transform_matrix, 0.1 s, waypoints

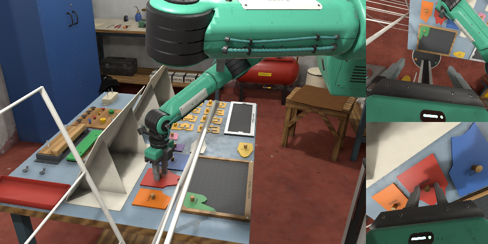R 606 -6 24, 0 0 -100, -36 -93 0, 36. L 397 65 472, 0 0 -100, 0 -100 0, 110. Base. Camera 310 961 735, 19 -87 -45, -98 -21 0
right matrix: 0.933 -0.360 0.000 0.606 -0.360 -0.933 -0.003 -0.006 0.001 0.002 -1.000 0.024; gripper: 0.036
left matrix: 1.000 0.000 -0.002 0.397 0.000 -1.000 0.000 0.065 -0.002 0.000 -1.000 0.472; gripper: 0.110
base: 0.000 0.000 0.000

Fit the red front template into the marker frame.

right matrix: 0.932 -0.364 -0.003 0.606 -0.364 -0.932 0.003 -0.006 -0.004 -0.002 -1.000 0.021
left matrix: 1.000 0.000 -0.001 0.397 0.000 -1.000 0.001 0.066 -0.001 -0.001 -1.000 0.472
